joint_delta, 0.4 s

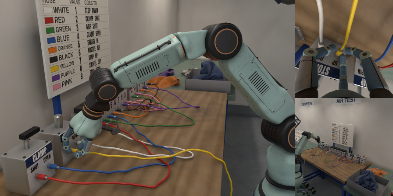R joints -28 22 80 -27 44 -45, 609 240 52, 46 -2 -89, 5 100 1, 25, tips 0 -32 146, 10 6 146, -16 6 150. Torso joints 73. Base. Camera 173 887 461, 28 -91 -30, -96 -29 -1

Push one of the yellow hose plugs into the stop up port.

R499498504499500502497t500499501i500500500m507499497 B500500500
